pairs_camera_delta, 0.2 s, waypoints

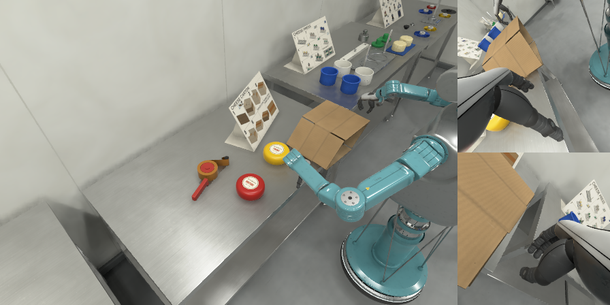R 780 -245 1667, 14 65 75, -57 -56 60, 29, tips 15 25 124, 21 69 125, 4 69 125. L 337 117 1353, 2 73 68, -58 56 -59, 96, tips 26 4 126, 21 -105 124, 4 -109 125. Base. Camera 1946, -4 -71 -70

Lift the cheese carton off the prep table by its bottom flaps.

R: position x=+0 y=+0 z=+0 thumb thumb_x=+0 thumb_y=+0 thumb_z=+0 index index_x=+0 index_y=+0 index_z=+0 middle middle_x=+0 middle_y=+0 middle_z=+0 | L: position x=+0 y=+0 z=+0 grip=+1 thumb thumb_x=-10 thumb_y=+9 thumb_z=-2 index index_x=+0 index_y=-1 index_z=+0 middle middle_x=+0 middle_y=+2 middle_z=+0 | base forward=+0 left=+0 turn_left=+0.0
